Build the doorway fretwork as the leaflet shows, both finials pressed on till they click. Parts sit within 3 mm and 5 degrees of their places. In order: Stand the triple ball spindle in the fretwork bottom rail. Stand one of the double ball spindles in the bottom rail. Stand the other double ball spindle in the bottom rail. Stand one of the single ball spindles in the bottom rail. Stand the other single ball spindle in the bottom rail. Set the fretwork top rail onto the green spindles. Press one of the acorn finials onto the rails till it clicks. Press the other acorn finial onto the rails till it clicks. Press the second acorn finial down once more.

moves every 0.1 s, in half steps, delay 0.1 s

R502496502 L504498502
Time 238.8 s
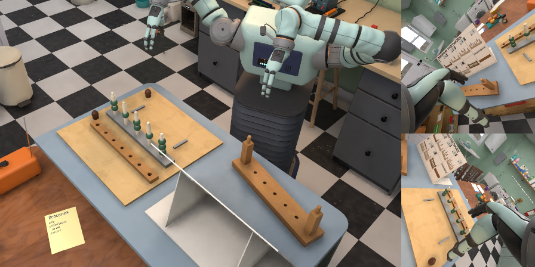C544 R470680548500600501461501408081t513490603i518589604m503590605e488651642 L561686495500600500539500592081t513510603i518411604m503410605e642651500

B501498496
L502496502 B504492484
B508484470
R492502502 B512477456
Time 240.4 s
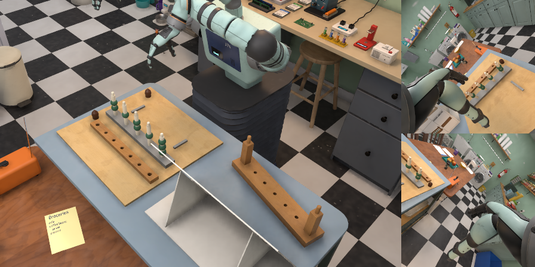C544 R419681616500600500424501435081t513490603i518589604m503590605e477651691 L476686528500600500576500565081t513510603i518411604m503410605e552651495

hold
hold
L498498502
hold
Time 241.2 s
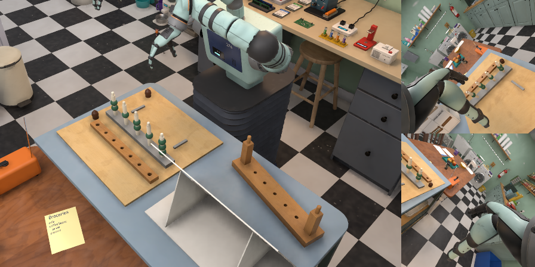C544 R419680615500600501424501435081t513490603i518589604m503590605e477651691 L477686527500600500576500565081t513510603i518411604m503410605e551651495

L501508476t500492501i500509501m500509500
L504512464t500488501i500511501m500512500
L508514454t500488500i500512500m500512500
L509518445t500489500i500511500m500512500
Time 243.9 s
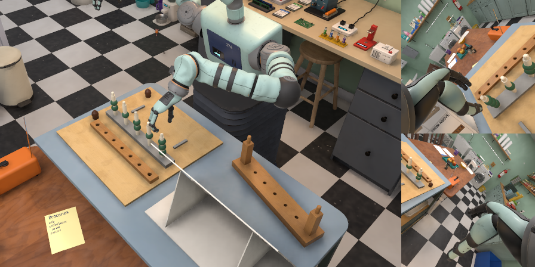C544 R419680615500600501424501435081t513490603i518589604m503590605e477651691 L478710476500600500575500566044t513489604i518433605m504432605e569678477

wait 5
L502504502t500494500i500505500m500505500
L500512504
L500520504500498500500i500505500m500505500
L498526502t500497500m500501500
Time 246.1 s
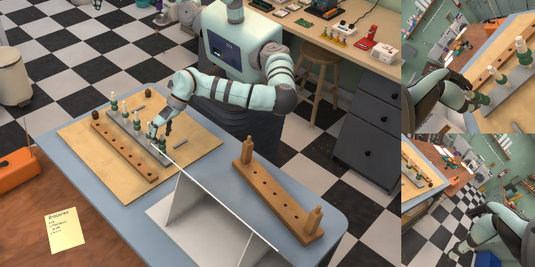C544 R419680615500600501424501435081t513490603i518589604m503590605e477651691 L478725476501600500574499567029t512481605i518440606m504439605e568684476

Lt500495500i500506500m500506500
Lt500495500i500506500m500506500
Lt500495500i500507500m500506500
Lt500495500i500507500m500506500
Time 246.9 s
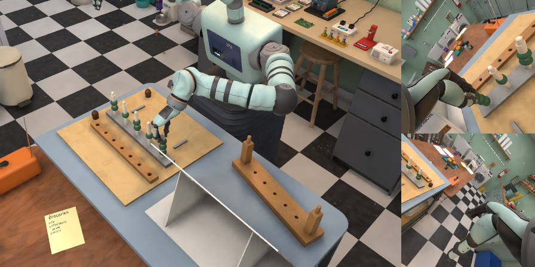C544 R419680615500600501424501435081t513490603i518589604m503590605e477651691 L478724476501600500574500567008t513473606i518454607m503450607e568684476

Lt501484493m500507496
Lt501488496i500507496m500506498
Lt500495499i500505498m500503500
Lt500499500i499504499m500500501
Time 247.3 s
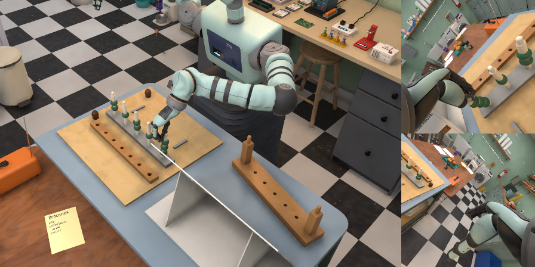C544 R419680615500600501424501435081t513490603i518589604m503590605e477651691 L477725476501600500574499567000t513463602i518457605m503455603e568684476

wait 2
Lt500497499
Lt501495499i500506498m500501500
Lt500504502i500502500m500500501
Lt500501502m500503501
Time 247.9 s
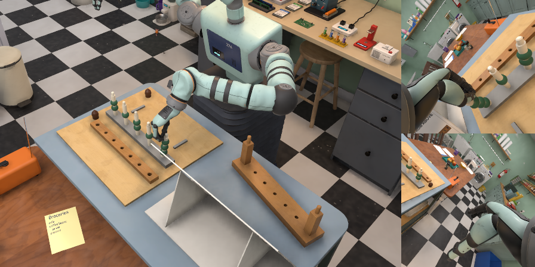C544 R419680615500600501424501435081t513490603i518589604m503590605e477651691 L477725476501600500574499567000t513463603i518456606m503455604e568684476

Lt499507502i500497500m500496501
L500496504t499513501i500494499m500491500
L496496506t499522500i500489499m500485500
Li500484500m500486500
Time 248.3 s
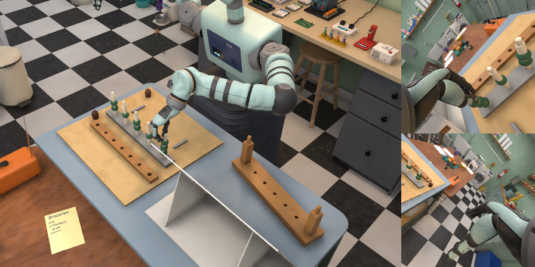C544 R419680615500600501424501435081t513490603i518589604m503590605e477651691 L477724477501600500574499567009t513472605i518453605m503450605e568684476

Lt500508499m500491500
L502496502t500501500
Li500498500
hold
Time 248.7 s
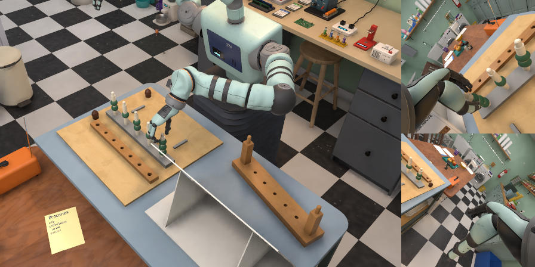C544 R419680615500600501424501435081t513490603i518589604m503590605e477651691 L477724477501600500574499567033t513484604i518438606m503438605e567684476

Lt500499500
hold
hold
hold
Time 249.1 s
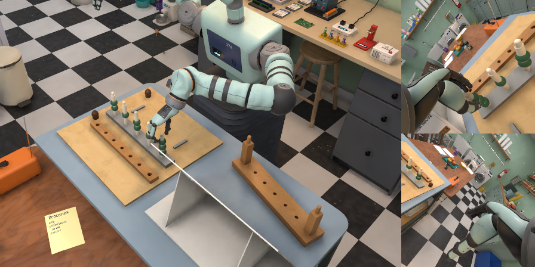C544 R419680615500600501424501435081t513490603i518589604m503590605e477651691 L477724477501600500574499567032t513483604i518438606m503438605e567684476

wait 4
L506494496t500495500i500505500m500505500
L510492491i500504499m500502499
L510492495t500499500i500502500m500502500
Lt500498500i500502500m500501500
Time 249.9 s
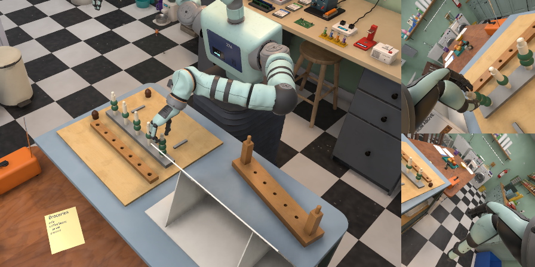C544 R419680615500600501424501435081t513490603i518589604m503590605e477651691 L478724476501600500574500567025t513479604i518442605m503441605e568684476

Lt500493498i500506499m500503499
Lt500499500i500501500m500501500
L502498500t500494499i500503499m500502500
L502498500t500503501i500497501m500500501
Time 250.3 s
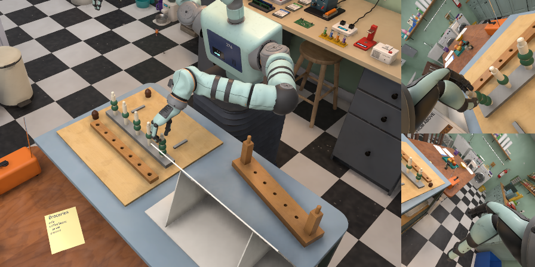C544 R419680615500600501424501435081t513490603i518589604m503590605e477651691 L478723476501600500574499567020t513476604i518445605m503443605e568683476

hold
hold
Lt500496500i500505500m500505500
Li500506500
Lt500495500m500505500
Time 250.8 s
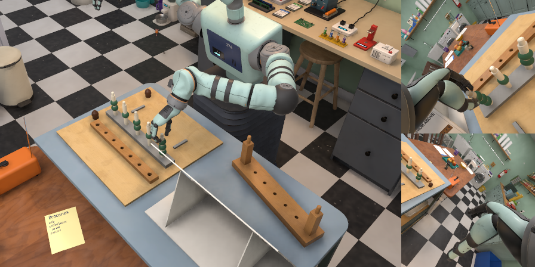C544 R419680615500600501424501435081t513490603i518589604m503590605e477651691 L478723476501600500574499567021t513477604i518444606m503444605e568683476

Li500503499m500501499
Lt500494498i500505498m500502499
Lt500494498i500505498m500502499
Lt500496499
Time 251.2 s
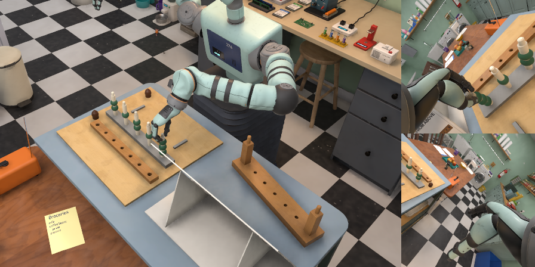C544 R419680615500600501424501435081t513490603i518589604m503590605e477651691 L478723476501600500574499567010t513472604i518450605m503448605e568683476

Li500502500
hold
hold
Lt500496499m500503500
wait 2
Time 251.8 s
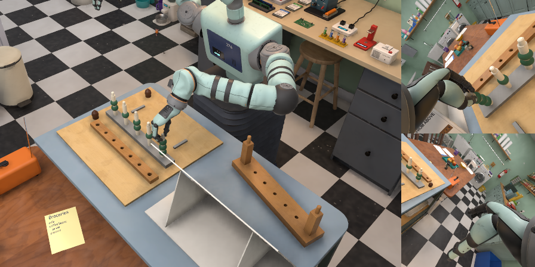C544 R419680615500600501424501435081t513490603i518589604m503590605e477651691 L478723476501600500574499567008t513471604i518452605m503448605e568683476

hold
Lt500498500i500501500m500501500
Lt500499500i500499500m500499500
Lt500501500
Lt500502500i500498500m500498500
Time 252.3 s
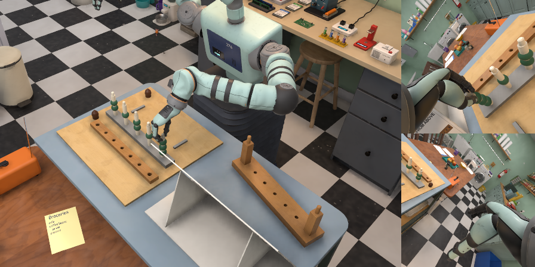C544 R419680615500600501424501435081t513490603i518589604m503590605e477651691 L478723476501600500574499567009t513471604i518451605m503448606e568683476

Lt500503500i500497500m500498500
Lt500503500i500497500m500497500
Li500496500
Lt500502500
hold
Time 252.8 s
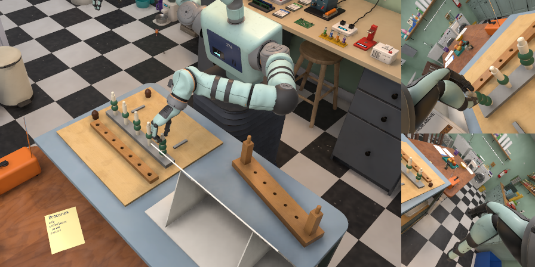C544 R419680615500600501424501435081t513490603i518589604m503590605e477651691 L478723476501600500574499567016t513475604i518448605m503445606e568683476

Li500499500
L502498500
L502502498t500501500
L502502496
hold
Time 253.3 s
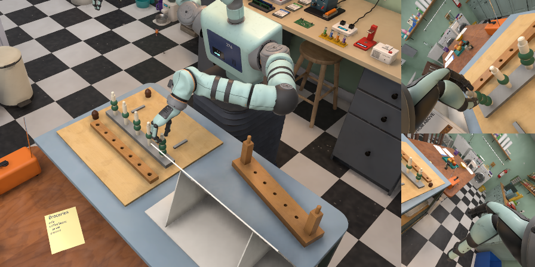C544 R419680615500600501424501435081t513490603i518589604m503590605e477651691 L478724476501600500574499567018t513476604i518446605m503444606e568684476

hold
hold
Lt500496500i500503500m501505499
hold
Lt500498500i500501500m500502499
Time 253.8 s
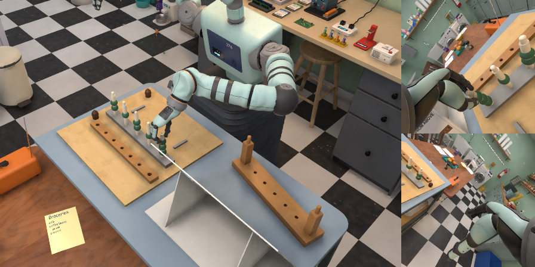C544 R419680615500600501424501435081t513490603i518589604m503590605e477651691 L478724475501600500574499567015t513475604i518447605m503447605e568684476

Lt500497499i499501500m500501500
Lt500494498i499503499m500502499
Lm500502500
Lt500498500i500502500m500501500
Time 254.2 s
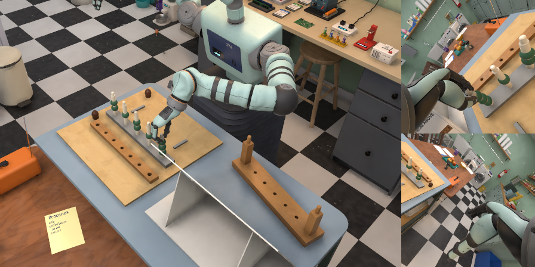C544 R419680615500600501424501435081t513490603i518589604m503590605e477651691 L478724475501600500574499567010t513471603i517448605m504449604e568684476

hold
hold
Lt501497499i500503499m500501500
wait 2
L502494502
L502490504
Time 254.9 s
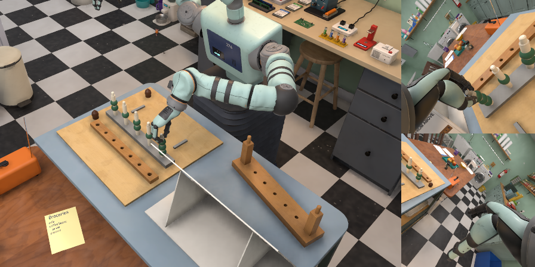C544 R419680615500600501424501435081t513490603i518589604m503590605e477651691 L478724475501600500574499567010t513472604i518448605m504450605e568684476

L502488504
L504486502
L504484502
L502484500
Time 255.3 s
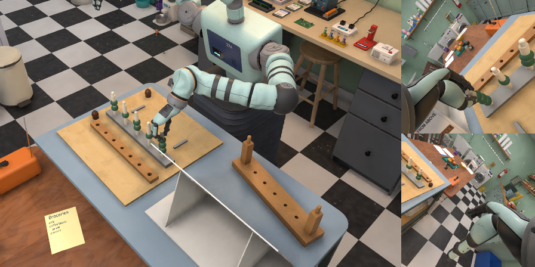C544 R419680615500600501424501435081t513490603i518589604m503590605e477651691 L478722476501600500574499567010t513472604i518448605m504450605e568683476

L500482500
L500480500
L502480500
L502480502
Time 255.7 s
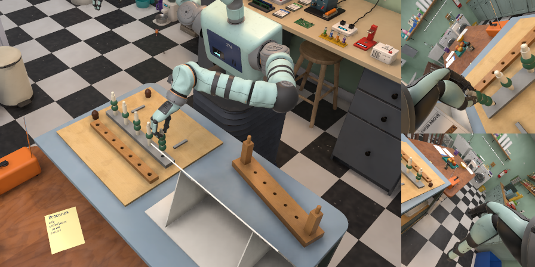C544 R419680615500600501424501435081t513490603i518589604m503590605e477651691 L478719475501600500574499567010t513472604i518448605m504450605e568682476

L502486502
hold
hold
L508490500
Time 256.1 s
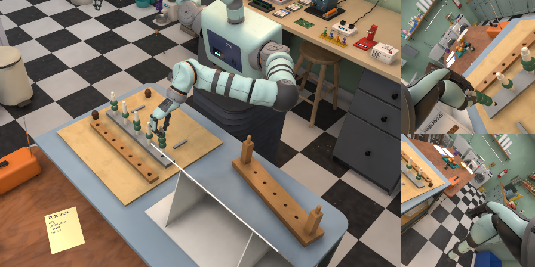C544 R419680615500600501424501435081t513490603i518589604m503590605e477651691 L478717476501600500574499567010t513472604i518448605m504450605e568681477

L516482499
L522478501500502502500
L528476499
L536478494500502500500
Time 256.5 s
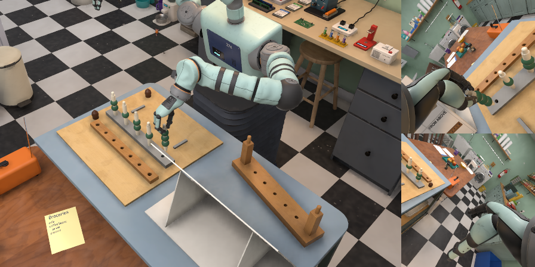C544 R419680615500600501424501435081t513490603i518589604m503590605e477651691 L481714475500600500575500566010t513472604i518448605m504450605e571679477

L540482492
L545486488500502500500
L551488485
L557490483500502500500
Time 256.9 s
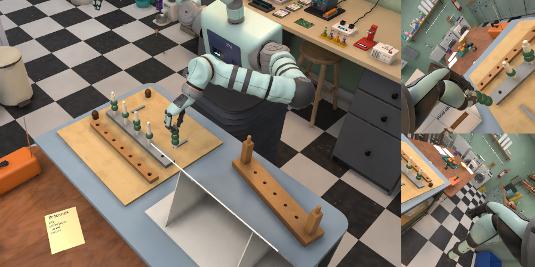C544 R419680615500600501424501435081t513490603i518589604m503590605e477651691 L490710473500600500576501565010t513472604i518448605m504450605e580678477

L561492483500504500500
L563494483
L563494483500502498500i500503499
L563496481500504498500
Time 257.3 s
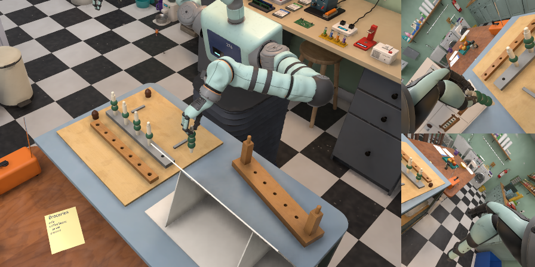C544 R419680615500600501424501435081t513490603i518589604m503590605e477651691 L503709469499600499577501564010t513472604i518448605m504450605e594677479

L565496477t501496499i500504499
L567496472502502500500
L567498472500502500500t501495499
L565498475500504500500m500501500
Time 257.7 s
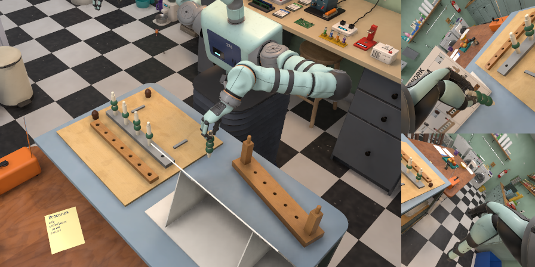C544 R419680615500600501424501435081t513490603i518589604m503590605e477651691 L517709463499600500579501562010t513472604i518449605m504450605e608676485

L563498475
L565496471500502500500
L566496468500504500500
L566498466
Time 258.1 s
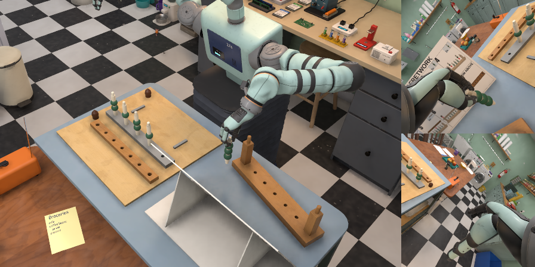C544 R419680615500600501424501435081t513490603i518589604m503590605e477651691 L531709456499600499580501560009t513471604i518449605m503451605e620674493

L564500467500502498500
L562500469500502498500
L561500471500502500500
L557500473498504500500
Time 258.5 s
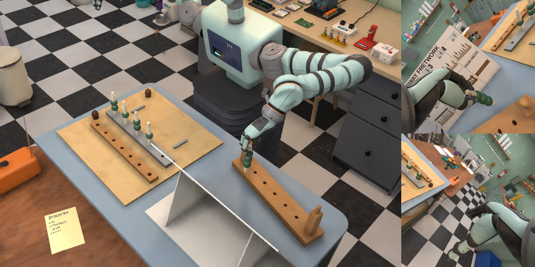C544 R419680615500600501424501435081t513490603i518589604m503590605e477651691 L546710449499600500582501558009t513471604i518449605m503451605e627672500

L553500473e515506513
L549502475
L547504476500502500500
L543506478
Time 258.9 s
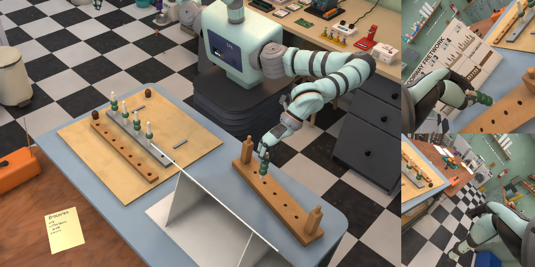C544 R419680615500600501424501435081t513490603i518589604m503590605e477651691 L557711442499600499583502556009t513471604i518449605m503451605e631672504

L537510482500502500500
L529514486
L523516489
L520514491500502498500
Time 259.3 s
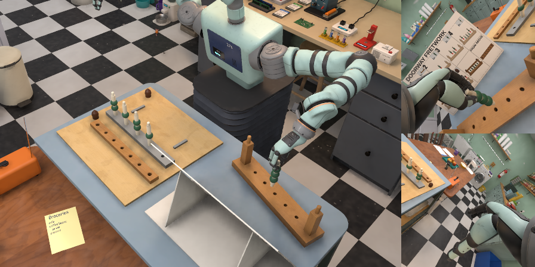C544 R419680615500600501424501435081t513490603i518589604m503590605e477651691 L564714438498600499583502555009t513471604i518449605m503451605e632673506

L516510495
L510504499
hold
hold
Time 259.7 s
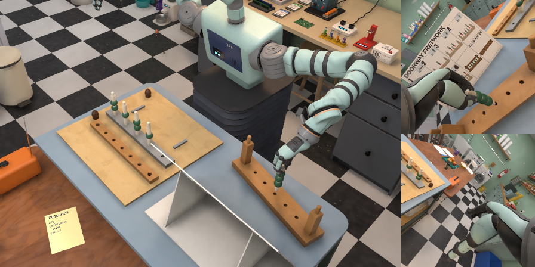C544 R419680615500600501424501435081t513490603i518589604m503590605e477651691 L567717437499600499584501554009t513471604i518449605m503451605e633673506

L500498502
hold
L500502502498500502500
L498506504
L500508504496500500500
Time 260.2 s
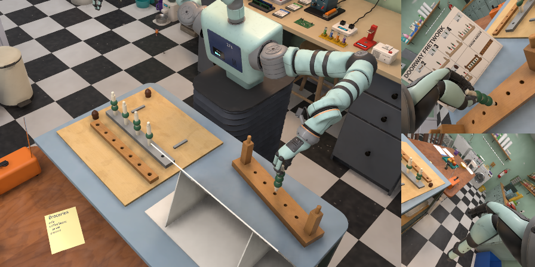C544 R419680615500600501424501435081t513490603i518589604m503590605e477651691 L567717437499600499584502554009t513471604i518449605m503451605e633673506

L500508504
L500504502
hold
hold
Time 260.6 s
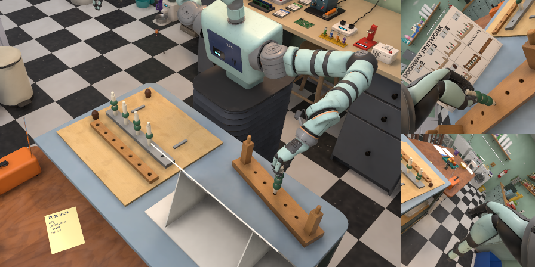C544 R419680615500600501424501435081t513490603i518589604m503590605e477651691 L567720437499600497584503554009t513471604i518449605m503451605e633673507

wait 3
L500496504
hold
L500496502
hold
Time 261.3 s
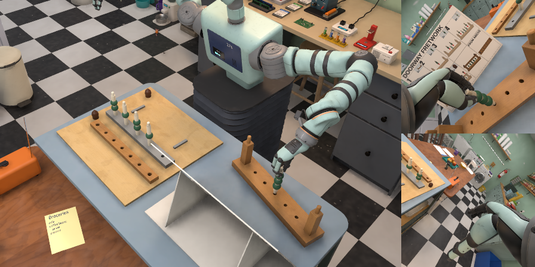C544 R419680615500600501424501435081t513490603i518589604m503590605e477651691 L567720437499600497584503554009t513471604i518449605m503451605e633673507

hold
Li499505499m500502499
L500498502
L502500500
L502502502t501497500i500504499m500501500
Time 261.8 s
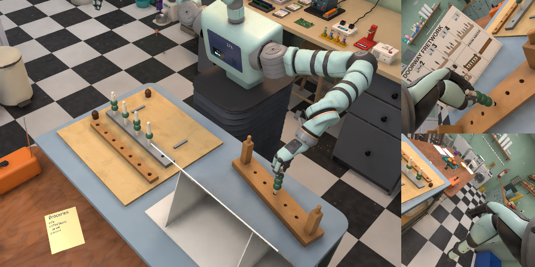C544 R419680615500600501424501435081t513490603i518589604m503590605e477651691 L566720437499600497584503554009t513471604i517449605m503451605e633673507

L500502502t501498500i500503499m501500500
L500502504
L500504504i500502499
L502504502t500498499i500501499m499500500
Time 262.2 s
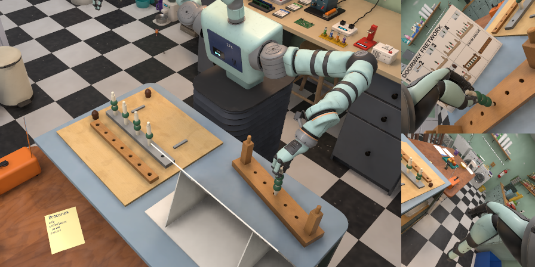C544 R419680615500600501424501435081t513490603i518589604m503590605e477651691 L566721437499600497584503554010t513472605i517449605m504451605e633673507

L502504502
L502504502
L502496502t500495499i500502500
Lt500494499m500502500
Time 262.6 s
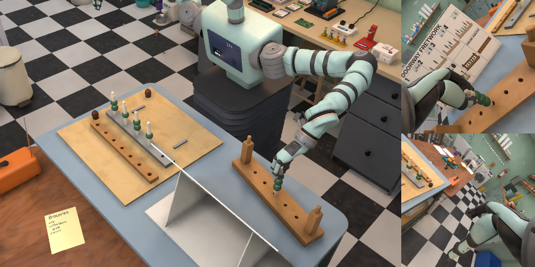C544 R419680615500600501424501435081t513490603i518589604m503590605e477651691 L566722437499600497584503554011t513473604i518449605m503450605e633673507

Li500503499m501502499
Lt500495499i500504499
Lm500502499
hold
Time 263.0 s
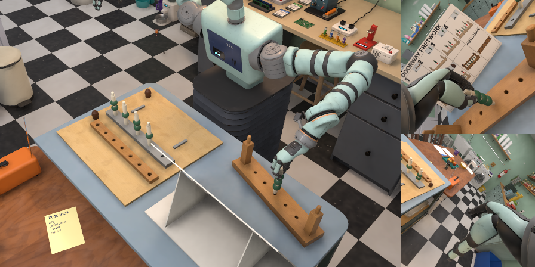C544 R419680615500600501424501435081t513490603i518589604m503590605e477651691 L567722437499600497584503554009t513472604i518449605m504450605e633673507

Lt500497499i500503499m500501500
L500496500
Lt500498499i500502499
L498494500i499501500
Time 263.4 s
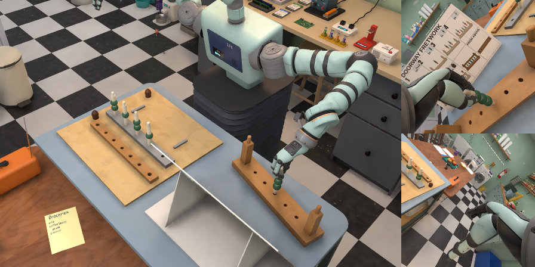C544 R419680615500600501424501435081t513490603i518589604m503590605e477651691 L567721437499600497584503554010t513472604i518449605m503451605e633673507

L498494498t500498500
Lt500496500i500503500
Lt500496499i500503499
Lt500497499i500502499
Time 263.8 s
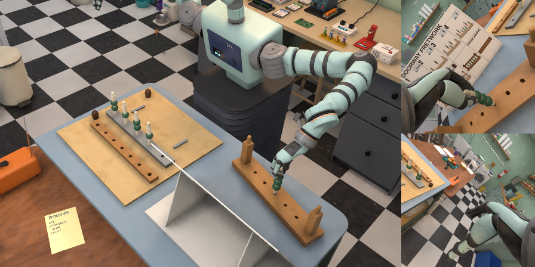C544 R419680615500600501424501435081t513490603i518589604m503590605e477651691 L566721436499600497584503554010t513472605i518449606m504451605e633673506

Lt500498499
Lt500499500i500501500
L502498502
Lm500499500
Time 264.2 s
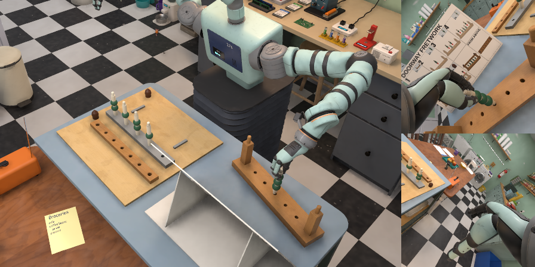C544 R419680615500600501424501435081t513490603i518589604m503590605e477651691 L566721436499600497584503554010t513472605i518449605m504451605e633673506

L502498502
L500500502
L500500502m500501500
hold
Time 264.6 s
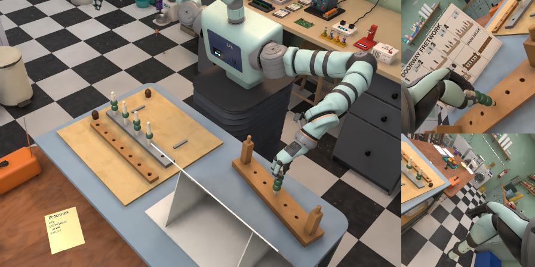C544 R419680615500600501424501435081t513490603i518589604m503590605e477651691 L566722436499600497584503554011t513473605i518449606m504450605e633673506

L502498502
hold
Li500501500
hold
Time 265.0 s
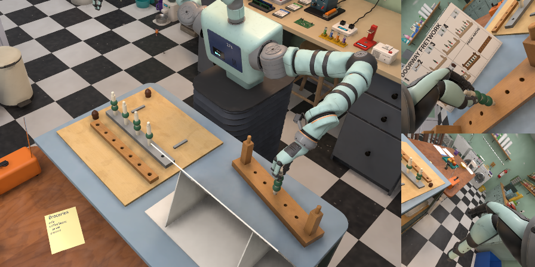C544 R419680615500600501424501435081t513490603i518589604m503590605e477651691 L566722436499600497584503554011t513473605i518449606m504450605e633673506

hold
L500498504
L500500504
L502500504
L502502506
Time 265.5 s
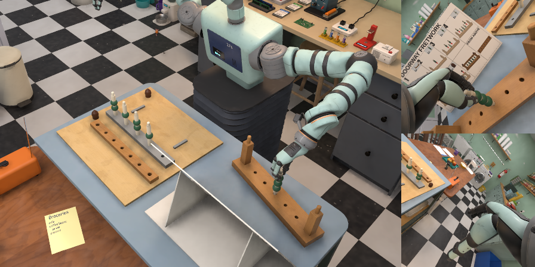C544 R419680615500600501424501435081t513490603i518589604m503590605e477651691 L566722436499600497584503554011t513473605i518449606m504450605e633673506

L500502506
L500502506
L502502504
L502502502
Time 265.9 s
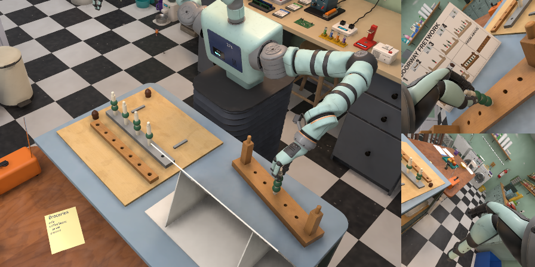C544 R419680615500600501424501435081t513490603i518589604m503590605e477651691 L566723437499600497584503554011t513473605i518449606m504450605e633673507

L502502502
L500502502
L500500502
L500500502
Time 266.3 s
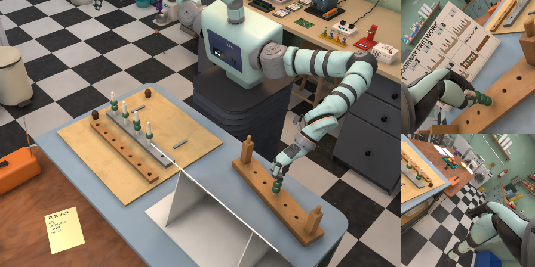C544 R419680615500600501424501435081t513490603i518589604m503590605e477651691 L566725437499600497584503554011t513473605i518449606m504450605e633673506

L502502502
hold
L500496502
hold
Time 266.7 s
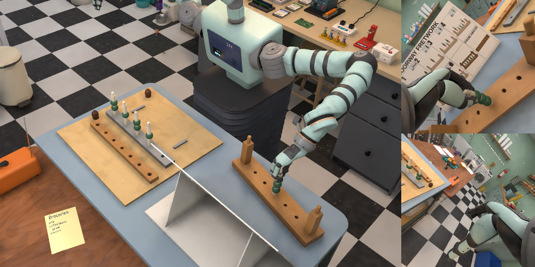C544 R419680615500600501424501435081t513490603i518589604m503590605e477651691 L567725437499600497584503554011t513473605i518449606m503450606e633673506

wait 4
Lt500499500
Lt500499500i500501500
Lt500501500i500499500m500499500
Lt500501500i500498500m500498500
